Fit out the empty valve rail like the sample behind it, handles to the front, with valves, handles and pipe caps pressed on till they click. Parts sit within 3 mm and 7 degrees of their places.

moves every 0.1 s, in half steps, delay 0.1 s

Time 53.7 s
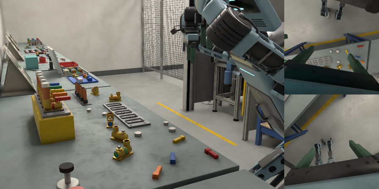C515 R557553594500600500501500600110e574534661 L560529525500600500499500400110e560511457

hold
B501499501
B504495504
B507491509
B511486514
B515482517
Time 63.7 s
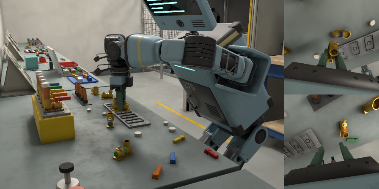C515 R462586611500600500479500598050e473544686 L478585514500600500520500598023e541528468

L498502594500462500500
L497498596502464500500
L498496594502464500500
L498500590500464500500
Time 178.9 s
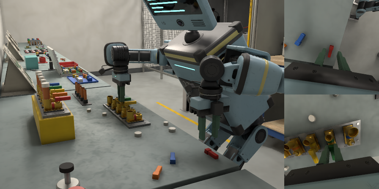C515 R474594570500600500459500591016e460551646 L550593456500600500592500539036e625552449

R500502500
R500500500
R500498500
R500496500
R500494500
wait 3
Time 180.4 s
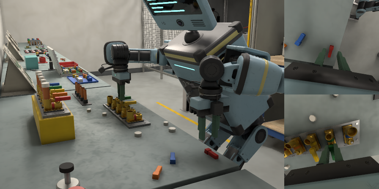C515 R474593570500600500459501591016e460550646 L549593456500600500592500539036e625552449

R500494500
hold
hold
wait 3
R500504500
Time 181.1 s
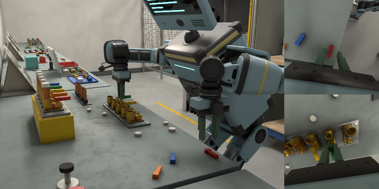C515 R474591570500600500459501591016e460549645 L550593456500600500592500539036e625552449

R500508500
R500508500
R500506500
R500506500
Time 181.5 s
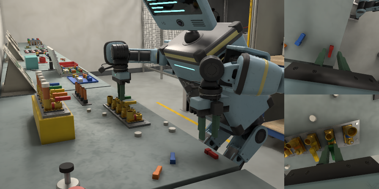C515 R474593570500600500459501591016e460550645 L549593456500600500592500539036e625552449

R500508500
R500508500
R500508500
R500508500
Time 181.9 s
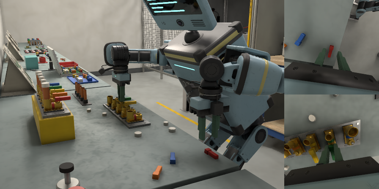C515 R474594570500600500459501591016e460551646 L550593456500600500592500539036e625552449

R500508500
hold
hold
hold
hold
hold
R500500500
R500502500
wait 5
R502500500
hold
hold
hold
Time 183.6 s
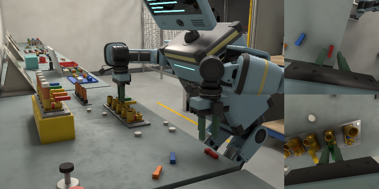C515 R474594570500600500459500591016e460551646 L549593456500600500592500539036e625552449

hold
hold
hold
R500498500
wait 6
R500498500500500500528
hold
hold
R500500500
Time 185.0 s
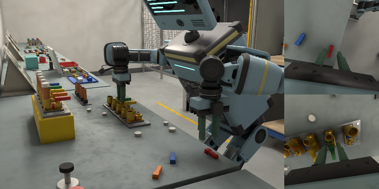C515 R474594570500600500459501591040e460551646 L550593456500600500592500539036e625552449

R495504497
R483514492502500500500
R480526491
R487534495
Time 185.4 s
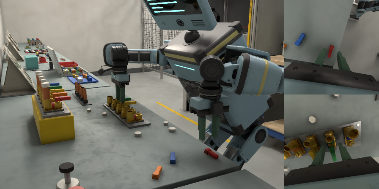C515 R472595570500600500459500591044e460551645 L550593456500600500592500539036e625552449

R494528499
R500514502
hold
hold
